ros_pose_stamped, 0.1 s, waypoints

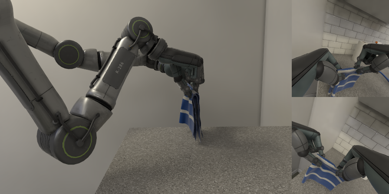R 648 -290 164, 27 -6 -96, 76 -59 25, 0, tips 18 46 149, 20 63 150, 8 54 74, -12 51 66, -26 50 60. L 700 -229 154, -48 -61 -63, -71 69 -13, 0, tips 18 -45 149, 20 -62 150, 7 -53 75, -12 -51 67, -26 -50 61. Camera 68 -789 309, 61 77 -20, 78 -63 -5
right_pose: {position: {x: 0.6477, y: -0.2895, z: 0.1636}, orientation: {x: 0.886, y: 0.442, z: 0.111, w: 0.088}}
right_gripper: {position: 0.0000}
right_thumb: {thumb_x: 0.0176, thumb_y: 0.0456, thumb_z: 0.1490}
right_index: {index_x: 0.0202, index_y: 0.0626, index_z: 0.1499}
right_middle: {middle_x: 0.0078, middle_y: 0.0540, middle_z: 0.0744}
right_ring: {ring_x: -0.0121, ring_y: 0.0513, ring_z: 0.0663}
right_little: {little_x: -0.0263, little_y: 0.0498, little_z: 0.0603}
left_pose: {position: {x: 0.6996, y: -0.2294, z: 0.1538}, orientation: {x: 0.327, y: -0.842, z: 0.220, w: 0.369}}
left_gripper: {position: 0.0000}
left_thumb: {thumb_x: 0.0176, thumb_y: -0.0445, thumb_z: 0.1485}
left_index: {index_x: 0.0196, index_y: -0.0617, index_z: 0.1496}
left_middle: {middle_x: 0.0074, middle_y: -0.0533, middle_z: 0.0749}
left_ring: {ring_x: -0.0118, ring_y: -0.0508, ring_z: 0.0668}
left_little: {little_x: -0.0260, little_y: -0.0495, little_z: 0.0607}

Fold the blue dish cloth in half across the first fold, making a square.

right_pose: {position: {x: 0.6479, y: -0.2899, z: 0.1637}, orientation: {x: 0.886, y: 0.442, z: 0.111, w: 0.088}}
right_thumb: {thumb_x: 0.0207, thumb_y: 0.0748, thumb_z: 0.1380}
right_index: {index_x: 0.0244, index_y: 0.0351, index_z: 0.1385}
right_middle: {middle_x: 0.0078, middle_y: 0.0540, middle_z: 0.0743}
right_ring: {ring_x: -0.0126, ring_y: 0.0511, ring_z: 0.0669}
right_little: {little_x: -0.0258, little_y: 0.0498, little_z: 0.0604}
left_pose: {position: {x: 0.6998, y: -0.2281, z: 0.1540}, orientation: {x: 0.326, y: -0.842, z: 0.220, w: 0.369}}
left_gripper: {position: 0.0004}
left_thumb: {thumb_x: 0.0206, thumb_y: -0.0712, thumb_z: 0.1377}
left_index: {index_x: 0.0246, index_y: -0.0366, index_z: 0.1378}
left_middle: {middle_x: 0.0074, middle_y: -0.0528, middle_z: 0.0752}
left_ring: {ring_x: -0.0119, ring_y: -0.0511, ring_z: 0.0666}
left_little: {little_x: -0.0252, little_y: -0.0486, little_z: 0.0609}
